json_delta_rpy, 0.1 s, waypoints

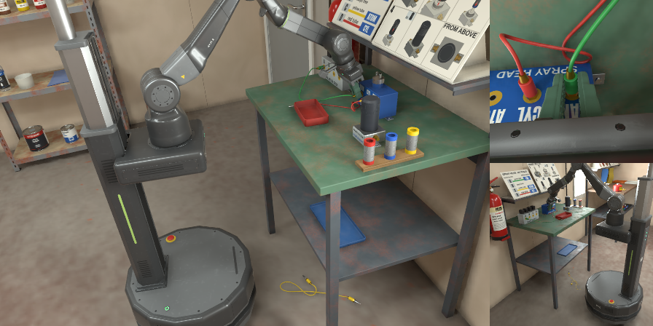R 755 79 915, 36 5 -93, -15 99 0, 14. Base. Camera 249 -1279 1570, 4 84 -54, 99 -12 -11

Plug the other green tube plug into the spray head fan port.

{"arm": {"position": {"x": -1.9, "y": -0.2, "z": -0.3}, "rotation": {"roll": 0.1, "pitch": -0.1, "yaw": 0.0}, "grip": 0.00}}
